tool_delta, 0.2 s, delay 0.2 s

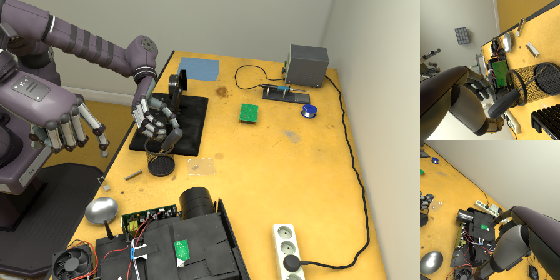R -232 384 381, 0 100 0, 99 0 -12, 73, tips 15 -19 139, 15 103 141, 6 35 79, -9 32 69, -22 32 62. L -99 561 631, 69 52 -50, 57 4 82, 49, tips 15 -10 140, 21 -74 141, 4 -74 141, -12 -74 136, -28 -76 121. Camera 1493, 2 69 73, 100 -3 0

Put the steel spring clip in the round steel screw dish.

R553478587500500472481t500514501i500487500m500500501r500500501l500500501 L475525436494503490507t500504500i500496500m500496500r500496500l500496500
